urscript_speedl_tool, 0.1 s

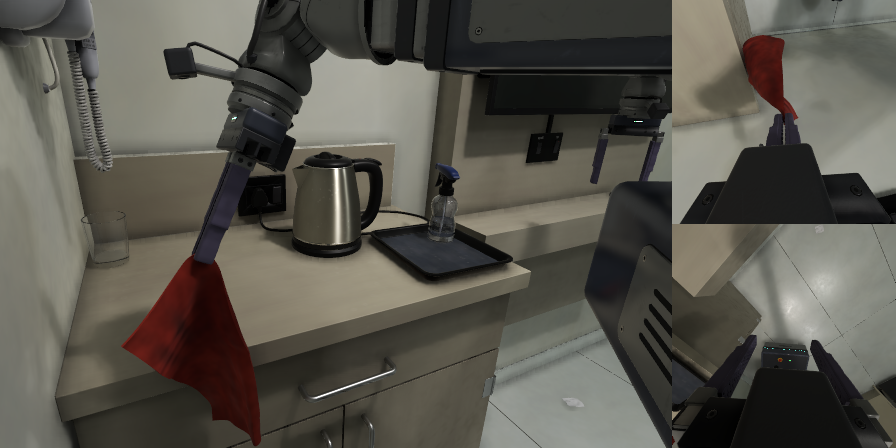R 631 182 843, 0 100 0, 95 0 -32, 80. L -124 154 350, -34 88 -32, 47 -14 -87, 3. Camera 328, 1 34 94, 100 -3 0

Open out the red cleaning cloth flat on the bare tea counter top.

speedl(in_tool([0.000, 0.000, 0.000, 0.00, 0.00, 0.00]), a=5) # right
rq_move(0) # right
speedl(in_tool([-0.014, -0.002, 0.000, 0.00, -0.04, 0.02]), a=5) # left
rq_move(253) # left
